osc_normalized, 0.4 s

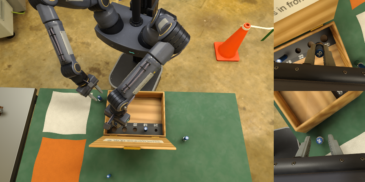R 527 11 101, 6 44 -90, 99 -14 0, 42. L 634 186 143, 27 -3 -96, -14 -99 -1, 17. Base. Camera 745 353 1002, -34 -16 -93, -40 92 -1

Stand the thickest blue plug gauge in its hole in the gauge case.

[0.001, -0.002, -0.001, 0.000, 0.000, 0.000, 0.24, 0.081, -0.115, -0.217, 0.000, 0.000, 0.000, 0.99, 0.000, 0.000, 0.000]
